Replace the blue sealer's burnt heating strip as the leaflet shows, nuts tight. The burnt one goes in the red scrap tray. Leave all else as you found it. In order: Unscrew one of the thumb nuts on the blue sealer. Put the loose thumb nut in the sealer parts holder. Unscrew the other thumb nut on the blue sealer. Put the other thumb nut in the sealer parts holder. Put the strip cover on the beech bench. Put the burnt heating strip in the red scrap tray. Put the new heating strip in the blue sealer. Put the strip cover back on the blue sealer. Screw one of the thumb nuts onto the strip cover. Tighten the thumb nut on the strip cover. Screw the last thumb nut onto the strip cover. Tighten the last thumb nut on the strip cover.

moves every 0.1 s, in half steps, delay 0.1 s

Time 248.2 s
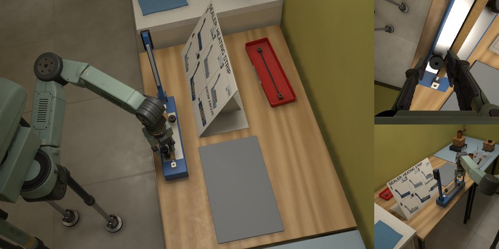C560 R436816407500600499581501558038e356750449

R500500500
hold
R500500500500502500462
hold
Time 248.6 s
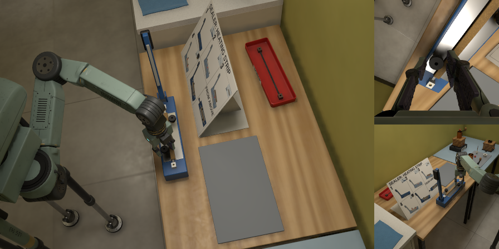C560 R436816407500600499574501567038e356748449

hold
hold
hold
hold
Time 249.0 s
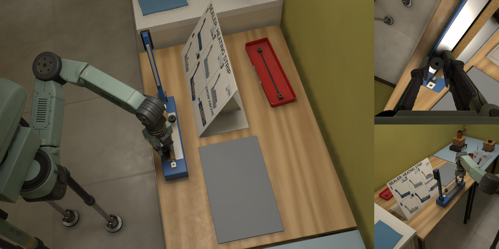C560 R436816407500600499575501567025e356748449

hold
hold
hold
hold
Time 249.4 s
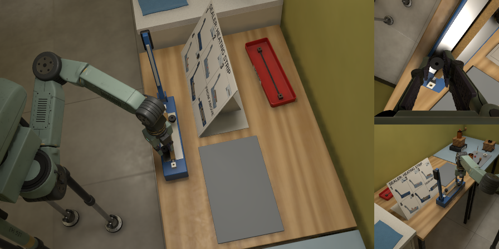C560 R436816407500600499575501566024e356748449

R501500501500516500500
R500500500500536500500
R500500500500556500500
R500500500500574500500e504532510
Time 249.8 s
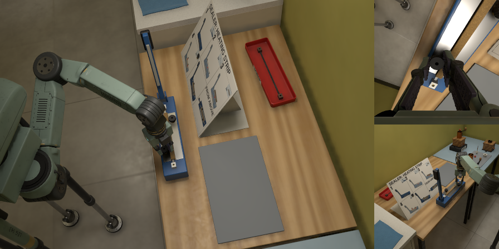C560 R436816407500600499582501557024e356750449

R500500500500588500500
R500500500500598500500
R500500500499604499500
R500500500499602499500
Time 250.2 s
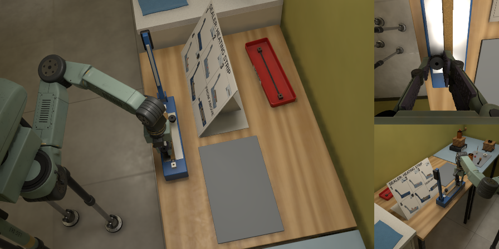C560 R436816407499600500600501498024e357756451

R500500500499604499500
R500498500499604499500e503538509
R500498500499604499500
R500498500499602499500
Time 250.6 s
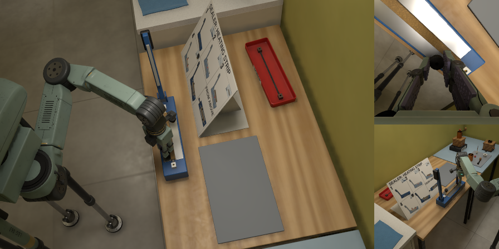C560 R436816407499600500572501430024e358763453

R500498500499600499500
R500498500499602499500
R500498500497606500500e497496500
R500498500497604500500
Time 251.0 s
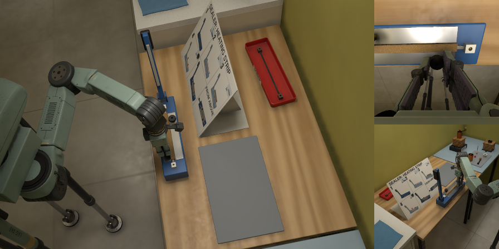C560 R436816407500600501505501400024e360769453

R500498500497602500500
R500498500497600500500e500504500
R500498500499604501500e494486500
R500498500499604501500
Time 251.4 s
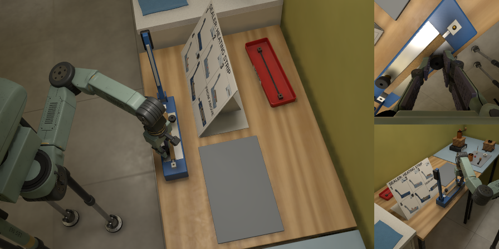C560 R436816407500600500435500424024e360769453

R500498500499604501500
R500498500499604501500e500496500
R500498500500604500500e500486497
R500498500500604500500
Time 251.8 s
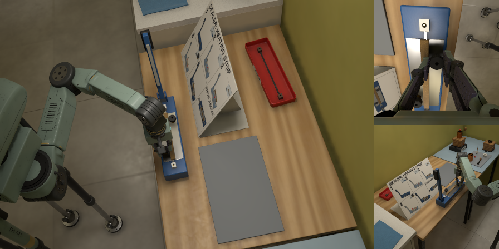C560 R436816407500600500401500489024e359769453

R500498500500602500500e506512500
R500498500500602500500e499488499
R500498503500604500500
R500498503500604500500
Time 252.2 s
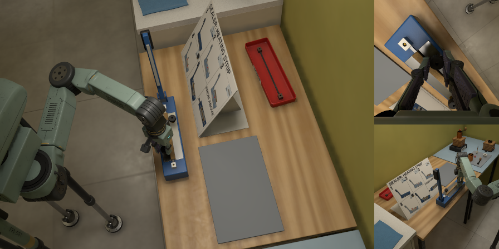C560 R436817407500600500420500560024e359769453

R499498501500602500500e501498499
R499498501500602500500e497482497
R500498500500596500500
R500498500500584500500
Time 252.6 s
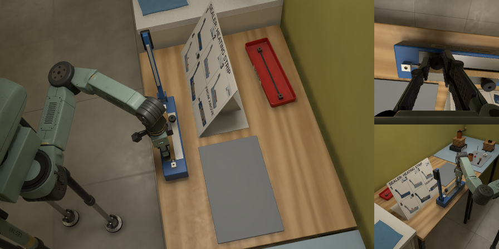C560 R436817407500600500483500598024e359768453

R500498500500568500500
R501498501500550500500
R501498501500526500500
hold
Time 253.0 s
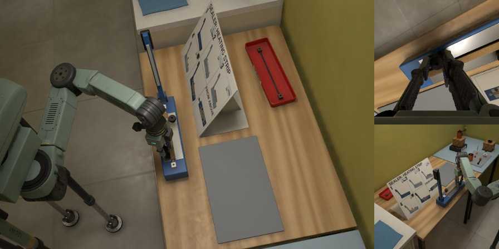C560 R436817407500600500532500595024e360771454

hold
R500498500500498500514
R501500501500498500506
hold
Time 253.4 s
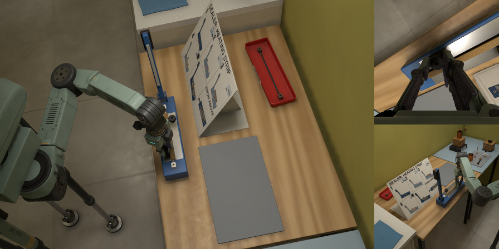C560 R436816407500600500536500593025e360771454

R500502500
R499500499500500500508
hold
R500500500
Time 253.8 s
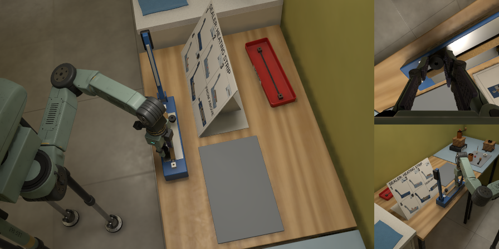C560 R436817407500600500536500593031e360771454

hold
hold
hold
R500500500500484500500
R500500500500464500500
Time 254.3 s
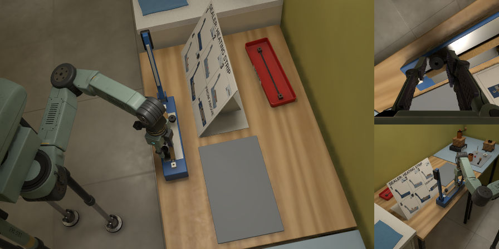C560 R436817407500600500536500593038e360771454

R500500500500442500500
R500500500500426500500
R500500500500412500500e492470497
R499500501500400500500
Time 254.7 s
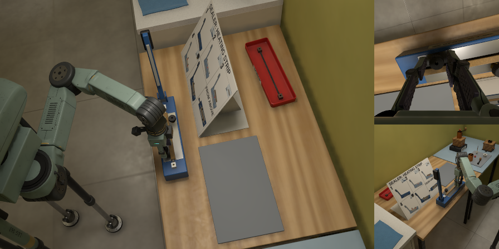C560 R436817407500600500498500600038e360769453

R497500500500398500500
R500500500500398500500
R500500500500396500500
R500500500500396500500
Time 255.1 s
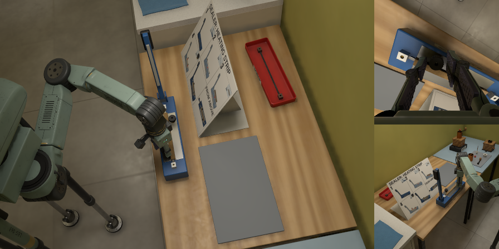C560 R436817407500600500432500573038e358762452

R500500500500396500500
R500498500500398500500
R500498500500398500500
R500500500500398500500
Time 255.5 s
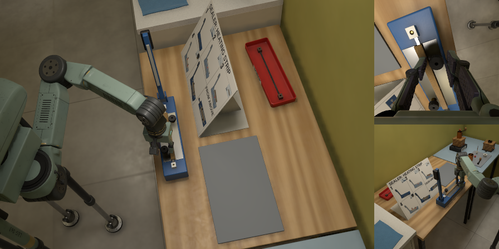C560 R436817407499600500400499505038e357755451

R500500500500396500500e497482494
R500498500500398500500e499496499
R501500501500398500500e497498500
R501500501500396500500e500508503
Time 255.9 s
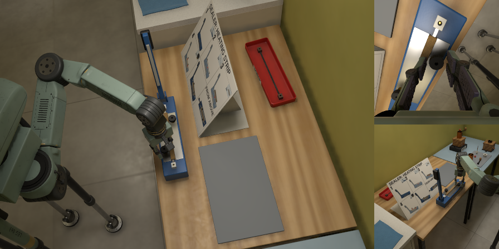C560 R436817407499600500423499436038e356751450

R500500500500400500500
R500500497500398500500e500500500
R499500499501398501500e501504501
R500500500500398500500
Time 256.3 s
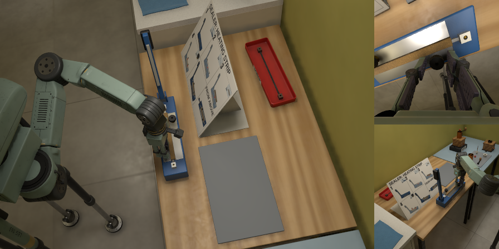C560 R436817407500600499488499401038e356751450

R500500500500396500500e499502501
R500500500500396500500e500502500
R500500500501398501500e501496499
R499500501501398501500e501504501
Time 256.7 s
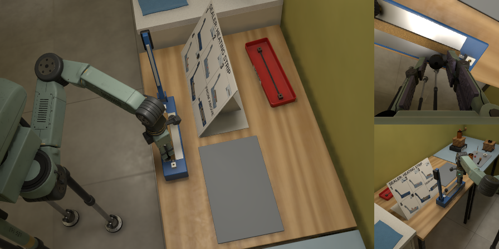C560 R436817407500600499559499419038e356751450

R500500500500398500500
R500502500500396500500e500508503
R500500500500396500500e501506501
R500500500500400500500
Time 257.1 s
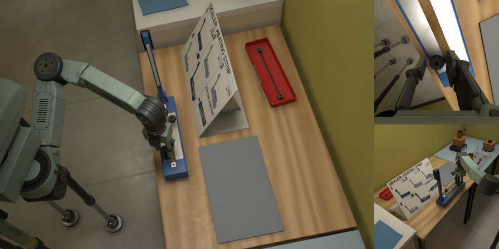C560 R436817407500600500598500482038e356751450

R500500500501406501500
R500500500500416500500
R500500500500432500500e496488496
R499498501500452500500e497520508
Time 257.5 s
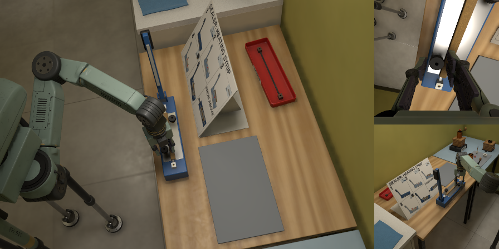C560 R436817407500600500588500548038e356746448

R500498500500474500500
R500500500
hold
R500500500500502500462
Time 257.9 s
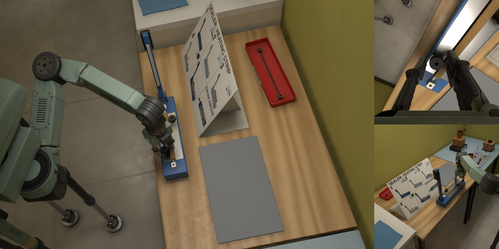C560 R436816407500600500574500567038e356748449

hold
hold
hold
hold
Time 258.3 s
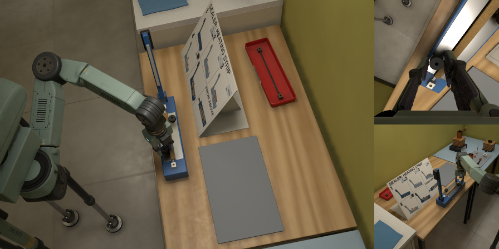C560 R436816407500600500575500567026e356748449

hold
hold
hold
hold
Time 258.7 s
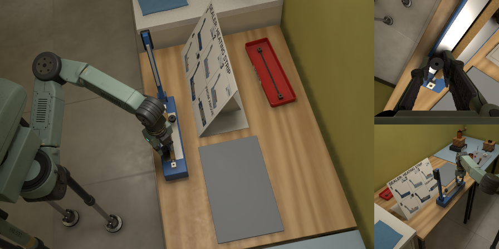C560 R436816407500600500575500567024e356748449

hold
R500500500500516500500
R500500500500536500500e504522507
R500500500500556500500
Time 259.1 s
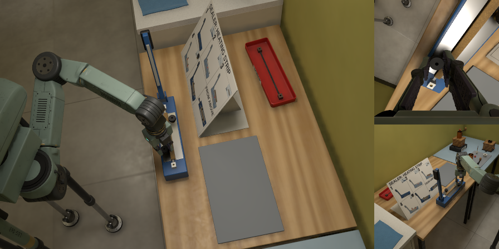C560 R436816407500600500577500563024e356749449

R500500500500574500500
R500500500500590500500
R500500500500598500500
R501500499500604500500
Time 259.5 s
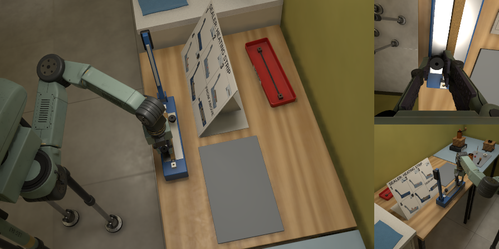C560 R436817407500600500598500518024e357755451

R501500499500604500500
R501500499500604500500
R499500499500604500500e507538507
R500500500500604500500
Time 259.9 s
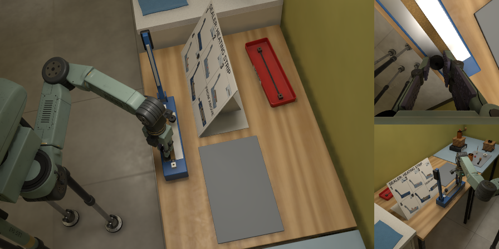C560 R436817407500600500584500445024e358761452

R500500500499602501500
R500500500499604501500
R500500500500604500500
R499500499499604499500e496492499
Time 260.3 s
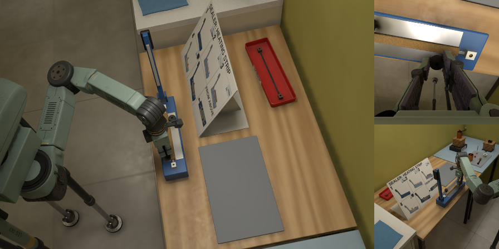C560 R436817407500600500524500403024e360768453

R499500499497602500500
R500500500499602501500
R500500500499604501500e501506501
R500500500499604501500e497490500
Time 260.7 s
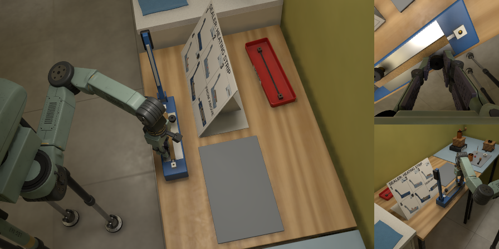C560 R436817407500600500450500413024e360769453

R500500500499602501500
R499500501499602501500
R500500500500602500500e499492499
R500500500500602500500e496484499
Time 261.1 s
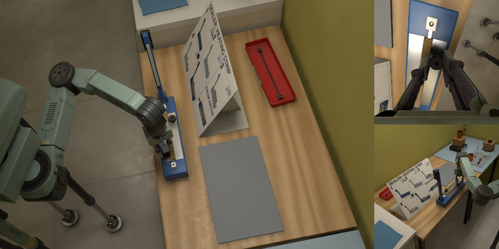C560 R436817407500600500404500471024e360770454

R500500500500604500500
R501500501500604500500e504514501
R500500503500602500500e500488497
R501500501500602500500
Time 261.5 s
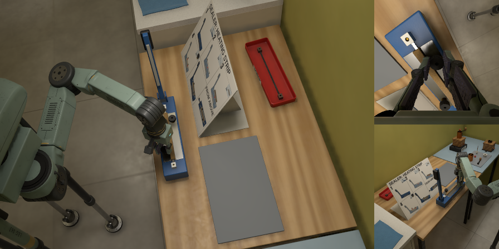C560 R436817407500600500411500545024e360769454

R501500501500604500500
R501500501500602500500e500500500
R501500501500600500500e496482499
R501500501500596500500
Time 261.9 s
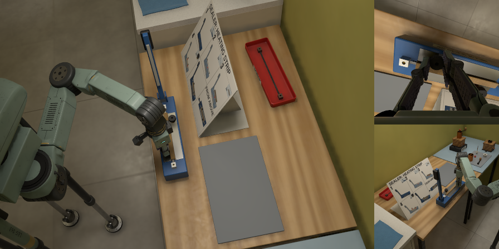C560 R436817407500600500464500593024e360769453

R501500501500586500500
R501498501500568500500
R501498501500548500500
R503498500500526500500
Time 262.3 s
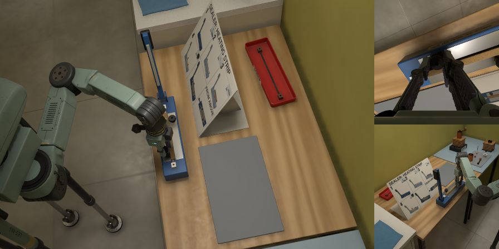C560 R436817407500600500525500597024e360770454

hold
hold
R501498501500498500515
R501500501500498500506
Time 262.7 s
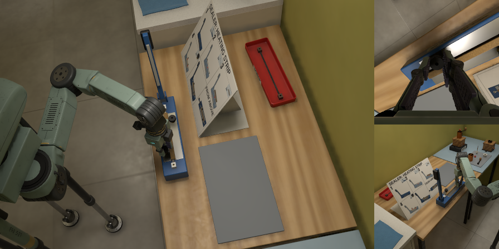C560 R436817407500600500537500593024e360771454

hold
R501502499
R501502499500500500508
hold
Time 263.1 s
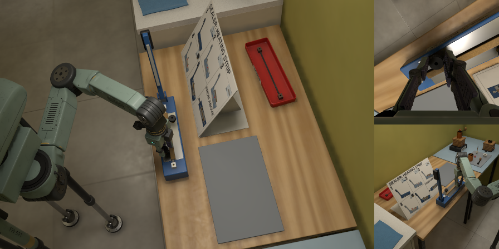C560 R436817407500600500536500593030e360771454

hold
hold
hold
hold
R497500500500484500500
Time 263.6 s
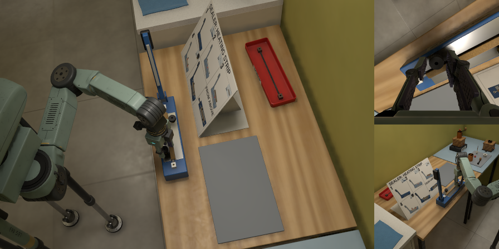C560 R436817407500600500536500593038e360771454

R497500500500464500500
R500500500500442500500
R500500500500424500500
R500498500500410500500
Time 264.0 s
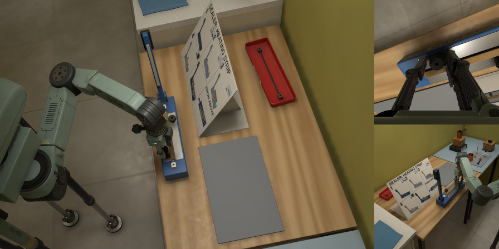C560 R436817407500600500513500599038e360770454

R500498500500402500500
R500500500500400500500
R500500500500396500500e492464494
R500500500500396500500
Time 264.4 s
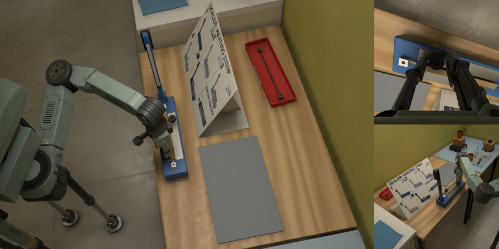C560 R436817407500600500446500584038e359764453

R500500500500396500500
R500500500500400500500
R500498500500398500500
R500498500500396500500
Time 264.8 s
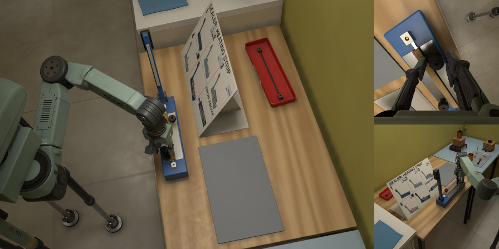C560 R436817407500600500403500525038e357757451

R500500500500396500500
R500500500500396500500e497492497
R500500500500398500500
R500500500500396500500e496494499
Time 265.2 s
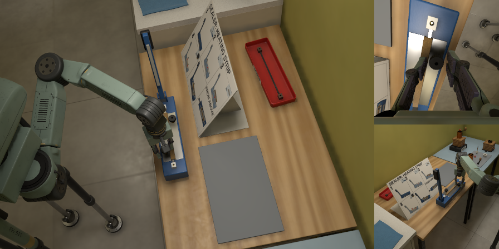C560 R436817407500600500412500452038e356752450

R500500500500398500500e501506501
R500500500500398500500
R500500500500396500500e500502500
R499500501501398501500e501506501
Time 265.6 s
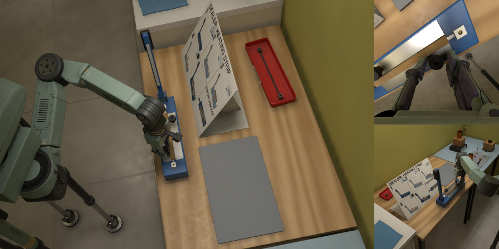C560 R436817407500600499470499405038e356751450

R500500500501398501500
R500500500500396500500e503504500
R500500500500396500500e499502501
R500502500500398500500e499496499
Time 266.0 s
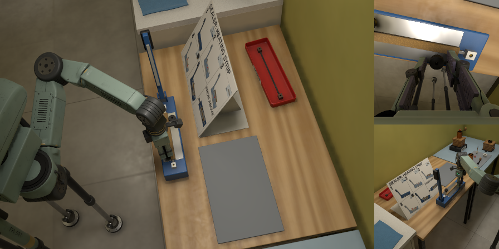C560 R436817407499600500544500410038e356751450

R500500500501398501500e501502501
R500500500500398500500
R501500501500396500500e500508503
R500500500500396500500e501506501
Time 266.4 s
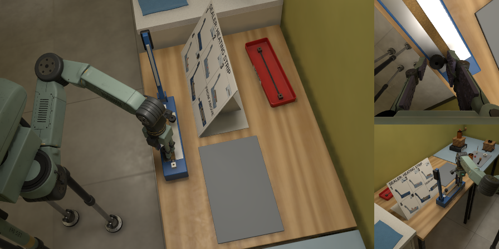C560 R436817407500600499593500463038e356751449

R500500500500398500500
R500498500501406501500
R500498500501416501500
R501500499500432500500e499490496
